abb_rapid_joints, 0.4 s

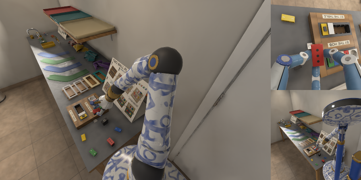R joints 59 31 49 126 30 21 -11, 498 2 114, 37 46 -81, 82 -58 4, 28, tips 0 -17 147, 20 12 148, -23 14 146. Torso joints 475. Base. Head -39 45. Camera 4 100 743, 55 -44 -70, -63 -78 0
MoveAbsJ [59.4,31.1,48.6,125.7,30.4,21.5,-11.1], vmax, fine, tool0;
g_MoveTo 28.5;
Set_thumb [0.0,-16.5,146.8];
Set_index [19.7,12.4,148.1];
Set_middle [-23.3,13.5,146.4];
Set_torso [475.4];
Set_base [0.0,0.0,0.0];
Set_head [-38.8,44.8];

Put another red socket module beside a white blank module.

MoveAbsJ [25.3,35.2,25.3,103.3,16.9,31.9,14.3], vmax, fine, tool0;
g_MoveTo 14.0;
Set_thumb [0.0,-12.1,145.0];
Set_index [15.3,6.4,145.9];
Set_middle [-23.3,13.5,146.3];
Set_base [0.0,0.1,0.0];
